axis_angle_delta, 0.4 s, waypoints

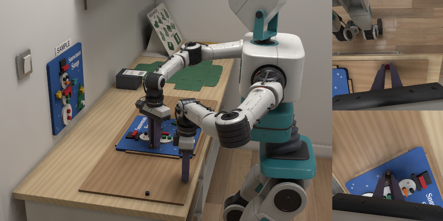R 453 86 833, 0 0 -100, 80 -61 0, 17. L 305 284 823, 0 0 -100, -9 100 0, 16. Base. Camera 132 1714 1701, 15 -90 -40, -98 -17 1

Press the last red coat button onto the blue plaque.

right position: 0.0 -0.1 2.2; rotation: -0.02 0.01 1.00 0.5
left position: 0.0 0.0 0.1; gripper: 1.5
base: 0.0 0.0 0.0
